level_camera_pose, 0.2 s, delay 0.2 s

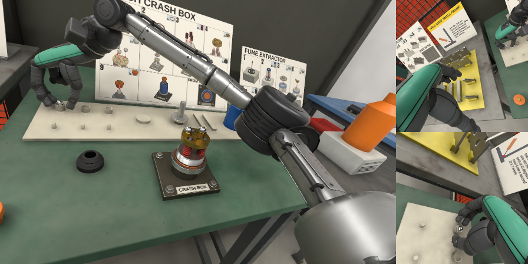R -243 237 381, 0 100 0, -100 0 0, 25, tips 15 27 124, 24 67 125, 6 67 125, -10 40 66, -21 39 60. L -249 -18 73, 0 100 0, 63 0 -77, 96, tips 15 12 123, 21 -106 124, 4 -106 125, -13 -107 122, -28 -104 102. Base. Head -42 14. Camera 267, 15 51 85, 96 -27 0
R439559345500600500400500500025t500500500i500500500m500500500r500500500l500500500 L438496268500600500563500423096t500500500i500500500m500500500r500500500l500500500 B500500500 E500500

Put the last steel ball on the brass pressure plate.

R439559346500600500400500500025m500500501
